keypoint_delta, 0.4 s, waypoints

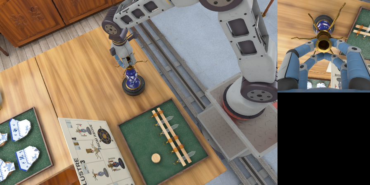R -128 784 548, 0 100 0, 65 0 -76, 19, tips 19 -17 146, 18 18 146, -18 5 141, -18 -5 142. Base. Camera 1037, -7 89 44, 100 8 0

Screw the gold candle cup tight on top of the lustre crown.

R497500516532500495467500507t500524489i500465482m500480489r500519489 B500500500
